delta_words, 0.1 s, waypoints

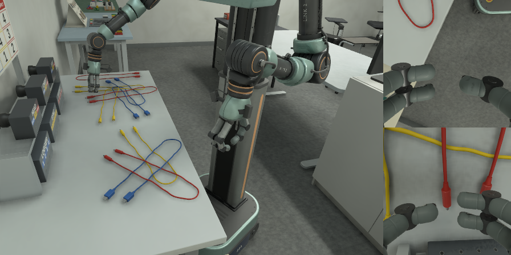R -450 549 1158, -17 96 -22, 49 -12 -87, 18, tips 0 -18 128, 12 18 130, -12 18 130. L 116 411 569, -6 100 -6, 75 9 66, 23, tips 0 21 130, 12 -20 131, -12 -20 131. Base. Camera 580, 2 53 85, 100 -5 0

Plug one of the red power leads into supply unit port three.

R right 1 down 21 near 3 tipaway 0 close 7t500502499i500497500m500497500 L right 0t500500500i500500500m500500500 B500500500
